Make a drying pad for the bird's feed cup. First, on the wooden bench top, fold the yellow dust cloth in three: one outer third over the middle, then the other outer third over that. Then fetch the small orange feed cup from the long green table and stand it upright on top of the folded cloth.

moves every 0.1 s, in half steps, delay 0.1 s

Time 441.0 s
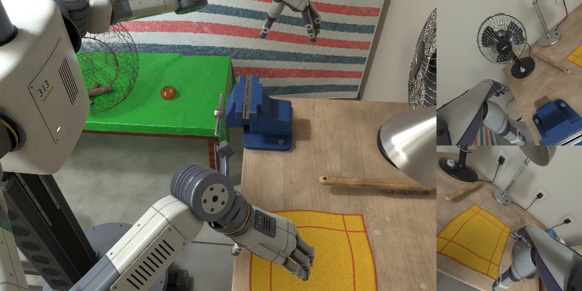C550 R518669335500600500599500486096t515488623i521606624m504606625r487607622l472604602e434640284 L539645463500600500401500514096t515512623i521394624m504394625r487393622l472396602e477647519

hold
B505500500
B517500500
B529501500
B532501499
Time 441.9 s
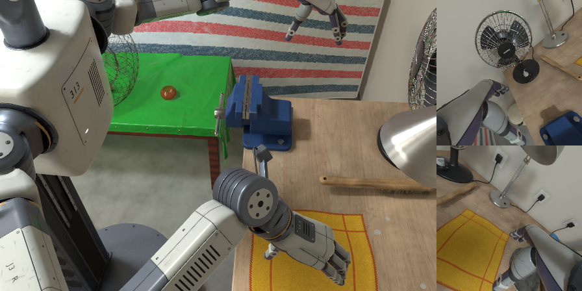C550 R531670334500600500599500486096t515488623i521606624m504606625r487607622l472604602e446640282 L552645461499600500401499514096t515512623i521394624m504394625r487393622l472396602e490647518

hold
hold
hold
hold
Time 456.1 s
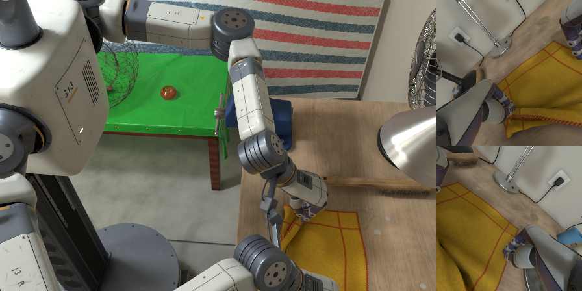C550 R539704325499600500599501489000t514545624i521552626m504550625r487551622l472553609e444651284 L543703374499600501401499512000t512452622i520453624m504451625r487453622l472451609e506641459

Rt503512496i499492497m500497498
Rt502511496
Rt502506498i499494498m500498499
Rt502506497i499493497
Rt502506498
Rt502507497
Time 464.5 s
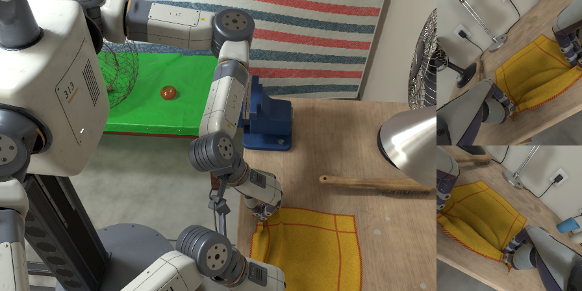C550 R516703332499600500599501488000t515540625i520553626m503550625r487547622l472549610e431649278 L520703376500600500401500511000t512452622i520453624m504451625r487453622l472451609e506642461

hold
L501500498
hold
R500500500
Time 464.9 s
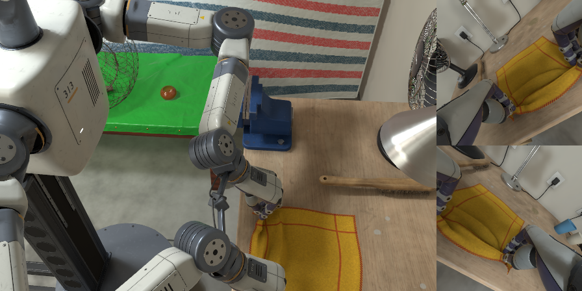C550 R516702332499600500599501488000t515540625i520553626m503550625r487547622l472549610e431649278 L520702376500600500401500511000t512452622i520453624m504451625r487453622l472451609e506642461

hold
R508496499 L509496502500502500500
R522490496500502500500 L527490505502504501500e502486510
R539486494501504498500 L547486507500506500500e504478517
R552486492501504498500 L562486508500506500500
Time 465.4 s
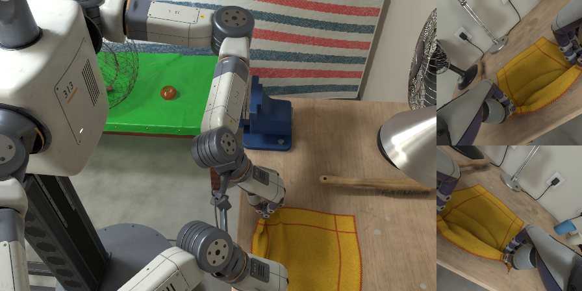C550 R519700331499600500599501487000t515540625i520553626m503550625r487547622l472549610e433649279 L523701376500600501401500513000t512452622i520453624m504451625r487453622l472451609e506640463

R558494492 L569494506
R560506491500502500500 L572502502
R555520492 L565518498
R543526493 L554528496
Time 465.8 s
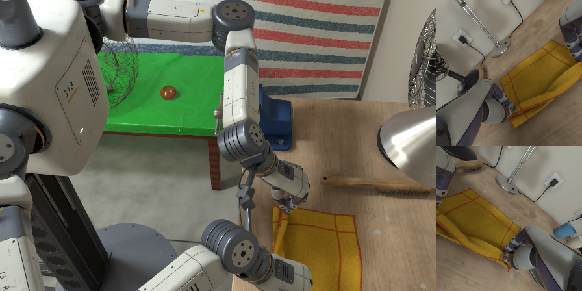C550 R530700330500600501599500486000t515540625i520553626m503550625r487547622l472549610e441651282 L537700377499600501401499515000t512452622i520453624m504451625r487453622l472451609e507640463

R528524495 L535526496
L517514499
hold
hold
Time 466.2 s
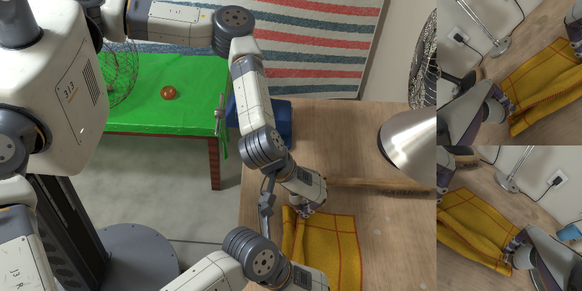C550 R535704329500600501599500486000t515540625i520553626m503550625r487547622l472549610e443653284 L543704377499600501401499515000t512452622i520453624m504450625r487453622l472451609e506642462

hold
Rt503525489 Lt505485493i500511495r500499500l500499500
Rt502515494i500494497m501502499r499506501l499506501 Lt504495497i501502498m500499499r499493501l498494501
Rt501495498i501510499m501513500r500514501l498516501 Lt503514501i501487502m500487501r499483501l498484501
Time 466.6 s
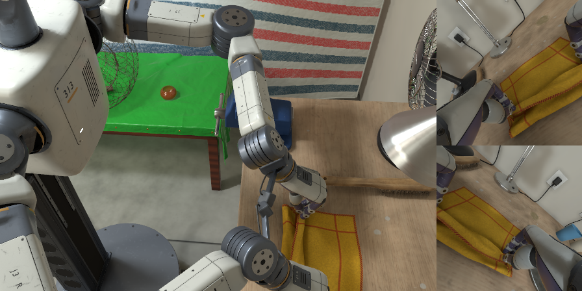C550 R535704329500600500599500486000t514540625i520553626m503550625r487547622l472549610e443653284 L543704377500600500401500515000t512452622i520453624m504450625r487453622l472451609e506642462

Rt500481499i501520499m501518500r499523501l500522500 Lt503527502i501477501m499478501r499476500l500477500
Rt500477500i500520499m500521500r500521499l501519499 Lt503530504i501476501m500482501r500483500
Rt500484500i500513500m500513500r501512499 Lt501518502i500484500m501487500r501491499
Rt500494500i500504500r501505499l501506499 Lt500506500r501495499l501494499
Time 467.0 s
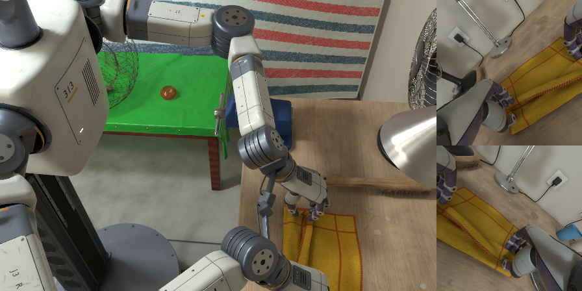C550 R535704329500600500599500486029t515525624i521570625m504568625r486570623l471571610e443653284 L543704377500600500401500515028t515475624i522432626m503431626r486430623l471429610e506642462

hold
Lm500499500
hold
hold
hold
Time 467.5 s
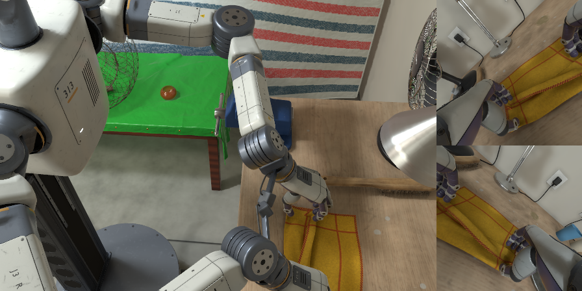C550 R535704329500600500599500486040t515519624i521575625m504574625r487574622l472577609e443653284 L543704377500600500401500515040t515481624i521425626m504425625r487425622l472423609e506642462

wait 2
R518504497498500499500 L517504496498500499500
R536508495498500496500 L534506495498500496500e499500489
R549508492 L546506492e499498483
R552504492 L552504492e499496480
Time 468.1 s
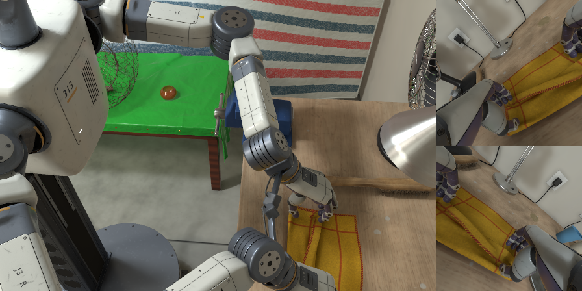C550 R541705328501600500599499486040t515519624i521575625m504574625r487574622l472577609e446653286 L548705376501600500401501515040t515481624i521425626m504425625r487425622l472423609e506642461

R553500491 L552502492
R553498491 L550498491
R551496484 L551496494
R548492478 L551494494
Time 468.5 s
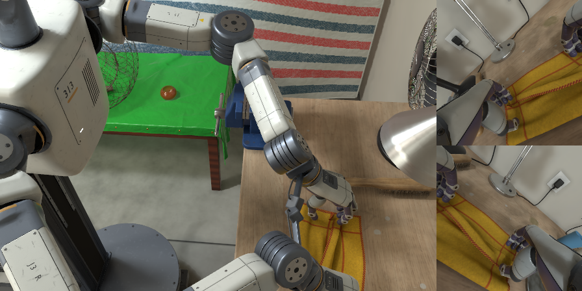C550 R552705326501600500599499486040t515519624i521575625m504574625r487574622l472577609e453654290 L559705374501600500401501515040t515481624i521425626m504425625r487425622l472423609e505642456

R544490474 L549492498
R538490477 L542490497
R524494484 L527492499
hold
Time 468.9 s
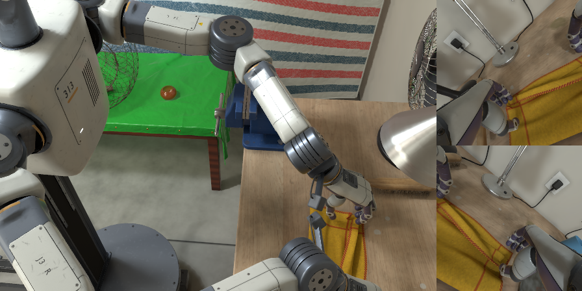C550 R559703322501600500599499486040t515519624i521575625m504574625r487574622l472577609e457653292 L567703374501600500401501515040t515481624i521425626m504425625r487425622l472423609e505642452

hold
hold
hold
hold
R494488500498502496500 L500496500
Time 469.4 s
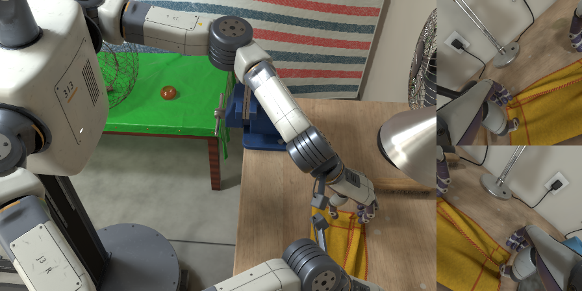C550 R559703321502600500599498486040t515519624i521575625m504574625r487574622l472577609e457653293 L567703374501600500401501515040t515481624i521425626m504425625r487425622l472423609e505642452

R489476504498502493500 L498490499500502497500
R477476509499502492500 L497484500498502496500
R464488514498500493500 L494484500500502494500
R459498517500500494500 L492486503498500493500
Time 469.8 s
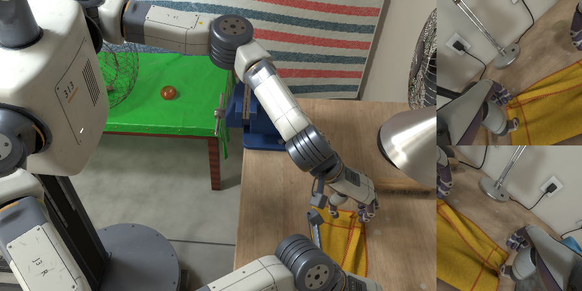C550 R556699322506600499599494484040t515519624i521575625m504574625r487574622l472577609e453652290 L567701374503600499401503516040t515481624i521425626m504425625r487425622l472423609e505641453

R457502519500500494500 L486492501499500492500e504488514
R462502517 L485498503499500492500
R466502515500500497500 L486500501498500493500
R479502509 L492500503498500496500
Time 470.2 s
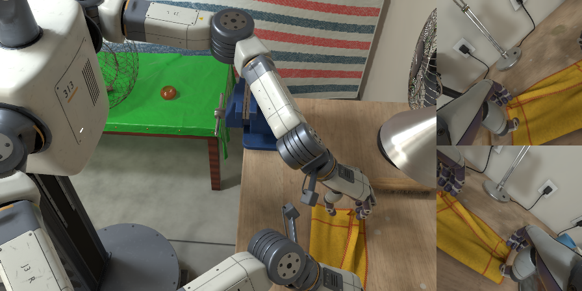C550 R549699326510600498598490484040t515519624i521575625m504574625r487574622l472577609e449653287 L565699374508600499402509516040t515481624i521425626m504425625r487425622l472423609e506639456

hold
hold
hold
R500500500
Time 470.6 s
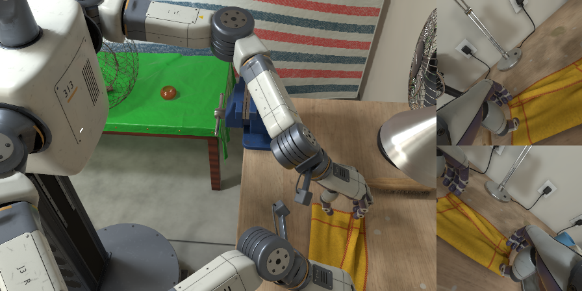C550 R546699327510599498598489484040t515519624i521575625m504574625r487574622l472577609e447653286 L564699375510599498402511516040t515481624i521425626m504425625r487425622l472423609e506639457

hold
hold
R499508502t500506500i500495500m500495500r500494500l500494500 L503510497t500494500i500507500m500506500r500506500l500507500
R497518503t500512500i500489500m500489500r500488500l500488500 L505520497503500500500t500488500i500513500m500512500r500512500l500513500
R497526503t500512500i500489500m500489500r500489500l500489500 L505526497t500489500m500512500r500511500
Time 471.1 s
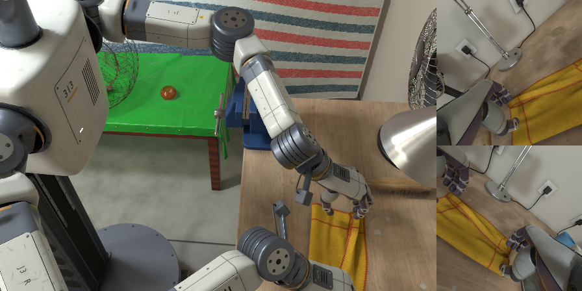C550 R546700327510599498598489484038t515520624i521573625m504573625r487573622l472575609e447653286 L564700374510599498402511516037t515479624i521427626m504427625r487427622l472425609e506640457

R500524503t500502500i500499500m501500500r500496500l501496500 L503524500t500495499i500504499m500502499
R502518501t501508498i500497499m500498499r500496500l501496500 L500518500t500498500i500502500m500503500
R500512500t500500499i500499500m500499500r500496500l500496500 L500512500t500497499i500504499m500502499
R500506500t501507498i500494499m500496499 L500508500t501489497i499509498m500505499r500506500l501506500
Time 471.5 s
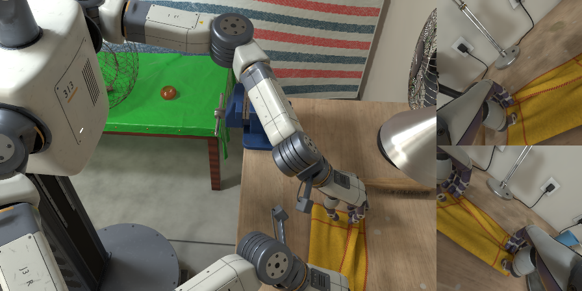C550 R546705327510599498598490484017t515532623i521564625m504565625r487562622l473564609e447655287 L565705374510599499402510516017t515469624i521438626m504437625r487438622l472436609e505643455

Rt501513496i500492498m500496499 Lt500499500i500502500m500501500r500505500l501505500
R500500500t502516495i500491498m500495499 Lt501494499i500503499m500502500r500505500l500504500
Rt501512496i499493498m500496499r500499500l500499500 Lt500503501i500498500m500499500l500502500
Rt501510496m500496499r500498500l500498500 Lt499504502i500496501m500499501r500495500l500495500
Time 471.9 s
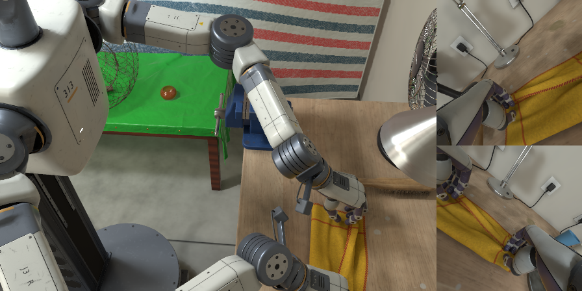C550 R546705327510599498598490484005t516540621i521560624m504560624r487559622l472562609e447655287 L565705374510599499402510516008t516464623i521443625m504440625r487443622l473441609e505643455

Rt500507498i499494498r500497500l500497500 Lt499505502
Rt500504499i500495499m500498500
Rt500502500l500498500
Rt500499501i500496499m500500501r500498500l500498500
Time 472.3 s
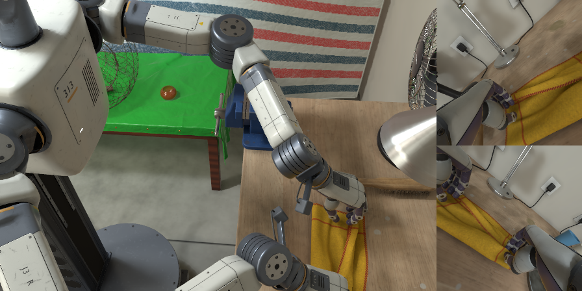C550 R546705327510599498598490484000t516544620i521558624m504557623r487556622l472558609e447655287 L565705374510599499402510516014t515468625i521439626m504439626r487438622l473436609e505643455

Rt500498502i500498500
R500502500t500496502i500499500m500501501
R500506500t500496502r500498500l501498500 L500504500497500500500
R502508501m500500501 L500506500
R502506501t500498501i500500501 L500506500
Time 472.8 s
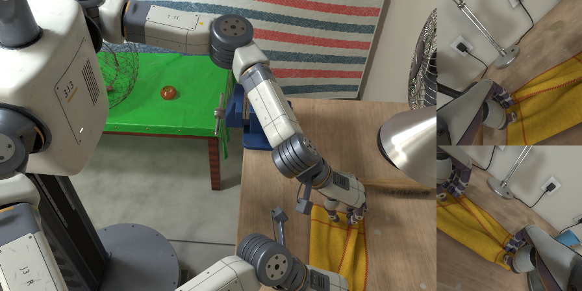C550 R546706327510599498598490484003t515539623i521557624m504558625r487554622l472556609e447655287 L565706374510599499402510516014t515468625i521439626m504439626r487438622l472436609e505643455

Rm500499500r500499500l500499500
R500502500r500499500l500499500
Ri500499500m500498500r500498500l500498500
hold
hold
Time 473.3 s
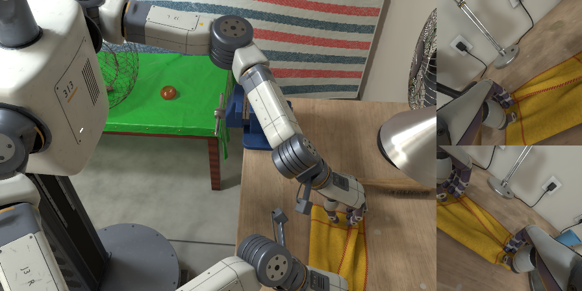C550 R546706327510599498598490484003t515538624i521556625m504556625r487552622l473554609e447656287 L565706374510599498402511516014t515468625i521439626m504439626r487438622l472436609e505644455

hold
L500502500
hold
R501502498 L502504501
R501504498
L502504501
R500504500
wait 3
R501504498500498503500t500495501i501504501m500504501r500504501l498504501 L500504500500498503500t500512499i500489500m500489499r500489500l500489500
R504502498501498508500t499478503i501521503m499519503r499521504l496520503 L496504502502498507500t500528499i500477500m500477500r500482500l499480501
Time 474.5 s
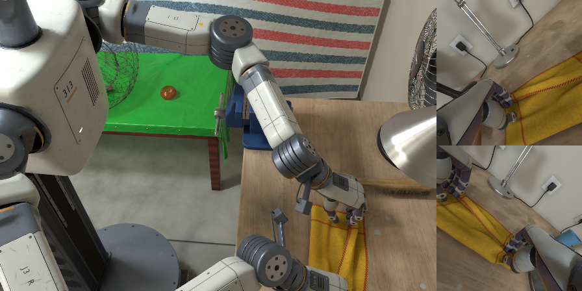C550 R546707327510599498598489484003t515538624i521556625m504556625r487551622l473553609e447656287 L565706374510599498402510516014t515467625i521439626m504439626r487438622l472436609e505644455

R506502500502500513500t500459502i500538502m500539502r499543502l498541498 L493502499504500511500t501542497i500469500m500472500r501475501l498475499
R504504498501500511500t500457499i499538498m500539499r500543499l502541493 L493504499502500510500t501540496m500480500l500480497
R501508498501500508500t501463495i499525496r501526497l503525492 L494506498502500507500t501528494m500489499r500486499
Rt501476493m500512497r501513496l502510495 L497502500t501502500
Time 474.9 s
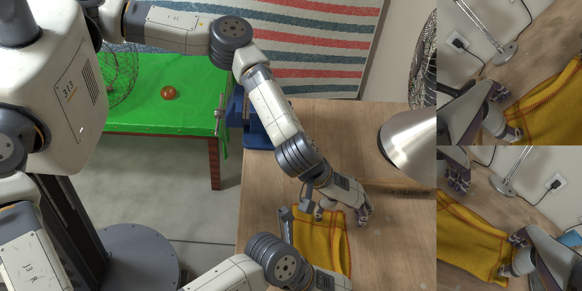C550 R547706327504600499599496485072t514505627i521592628m504592628r486591625l470592608e449654288 L563707374504600499401504515083t516507623i521408626m504410626r488413623l471409608e505644454

R500502500500500503500t501485495l501504498 L498498499500500503500t501489504
Rt500497499r500503499 L499500502t501486504
Rt500506502 L500502500t498491502
Rt500509503 Lt498494500
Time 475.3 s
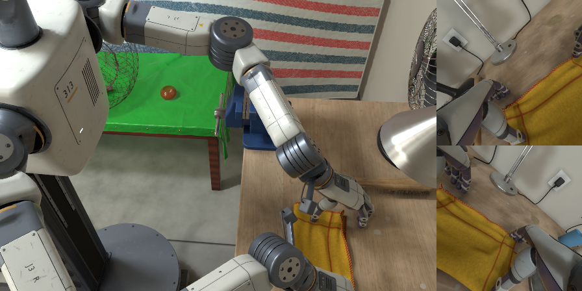C550 R547707327502600499599498485096t516481621i521603625m504603625r487604621l472603603e450654288 L563707374502600500401502515085t517506624i521406626m504406625r488406621l472405607e505644454

Rt500507502i500496501m500498500r500493500l500495503 Lt498495500
Rt500511503i500491501m500494500r500490500l500492504 Lt498496500
hold
Rt499505501r500496500 Lt499497501
